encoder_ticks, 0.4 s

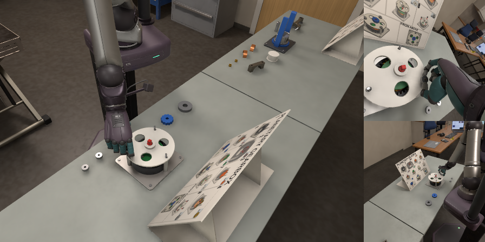R joints 42 34 13 125 -5 -15 -9, 447 -186 864, 0 0 -100, 94 -34 0, 6, tips 12 33 107, 22 64 109, 6 45 70, -10 42 63, -22 40 56. Torso joints 691. Base. Camera 941 -363 1518, -56 43 -71, 56 83 7
2530,2437,2198,3476,1995,1876,1945,6,12,33,107,22,64,109,6,45,70,-10,42,63,-22,40,56,691,0,0,2048

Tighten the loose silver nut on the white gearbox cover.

2529,2438,2197,3475,1996,1876,1945,6,18,30,105,18,64,108,6,45,70,-10,42,63,-22,40,56,691,0,0,2048
